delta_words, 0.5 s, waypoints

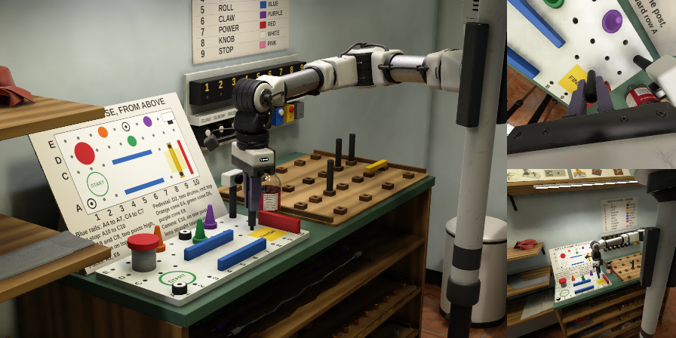R 1 495 1511, 0 100 0, -41 0 91, 15. Base. Camera 568, 0 27 96, 100 -1 0

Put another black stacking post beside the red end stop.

R down 11 close 15
